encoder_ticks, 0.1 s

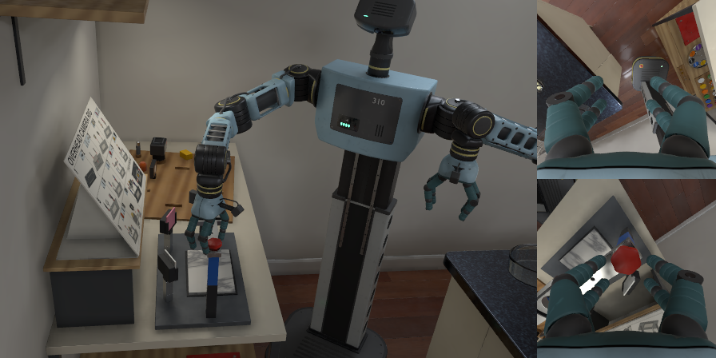R joints 77 22 -71 51 -109 93 -154, 616 -203 252, 0 0 -100, 100 1 0, 52, tips 19 -34 131, 19 34 131, -19 34 131, -19 -34 131. L joints 82 79 -61 127 -78 108 -41, 361 301 400, 0 0 -100, 0 -100 0, 60, tips 19 38 131, 19 -38 131, -19 -37 131, -19 38 131. Torso joints 831. Base. Camera 1510 353 978, -81 -37 -46, -46 89 9
2921,2297,1243,2623,812,3105,291,52,19,-34,131,19,34,131,-19,34,131,-19,-34,131,2985,2946,1351,3489,1158,3273,1583,60,19,38,131,19,-38,131,-19,-37,131,-19,38,131,831,0,0,2048

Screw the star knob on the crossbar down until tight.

2921,2293,1242,2620,811,3104,291,41,19,-28,131,19,28,131,-19,28,131,-19,-28,131,2985,2946,1351,3489,1158,3272,1583,60,19,39,131,19,-37,131,-19,-38,131,-19,38,131,831,0,0,2048
